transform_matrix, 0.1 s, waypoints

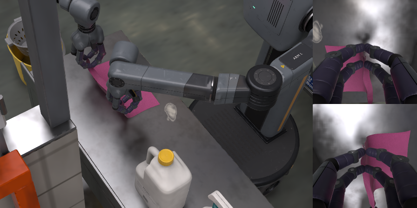R 684 -291 955, -1 0 -100, -99 11 1, 0, tips 22 -7 175, 22 12 175, -22 6 174, -22 -7 174. L 685 -55 955, -1 0 -100, 99 -11 -1, 0, tips 22 5 177, 22 -8 177, -22 -11 176, -22 6 176. Camera 1271 787 2453, -37 -43 -82, -82 58 7
right matrix: -0.114 -0.993 -0.012 0.684 -0.993 0.114 -0.001 -0.291 0.003 0.012 -1.000 0.955; gripper: 0.000; thumb: 0.022 -0.007 0.175; index: 0.022 0.012 0.175; middle: -0.022 0.006 0.174; ring: -0.022 -0.007 0.174
left matrix: 0.114 0.993 -0.014 0.685 0.993 -0.114 0.005 -0.055 0.003 -0.015 -1.000 0.955; gripper: 0.000; thumb: 0.022 0.005 0.177; index: 0.022 -0.008 0.177; middle: -0.022 -0.011 0.176; ring: -0.022 0.006 0.176

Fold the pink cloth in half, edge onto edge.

right matrix: -0.116 -0.993 -0.004 0.703 -0.993 0.116 0.003 -0.290 -0.002 0.004 -1.000 0.937; thumb: 0.023 0.016 0.162; index: 0.022 -0.022 0.156; middle: -0.022 -0.027 0.155; ring: -0.022 0.024 0.155
left matrix: 0.114 0.993 -0.004 0.704 0.993 -0.114 0.002 -0.055 0.001 -0.004 -1.000 0.937; gripper: 0.001; thumb: 0.022 -0.023 0.160; index: 0.022 0.031 0.152; middle: -0.022 0.027 0.154; ring: -0.022 -0.030 0.152
